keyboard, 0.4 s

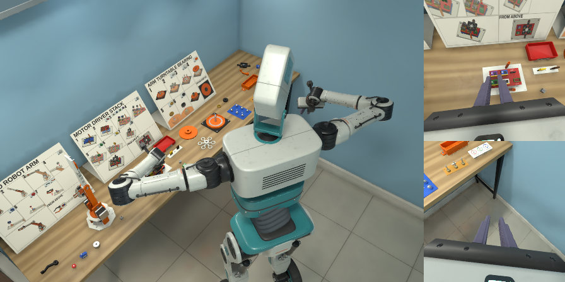R 454 1285 1422, 2 87 50, 100 0 -4, 25. L -371 1341 1083, -33 86 39, 63 -11 77, 19. Base. Camera 1403, -3 72 69, 100 4 0

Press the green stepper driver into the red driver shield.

L> d1 f5 i1 x10
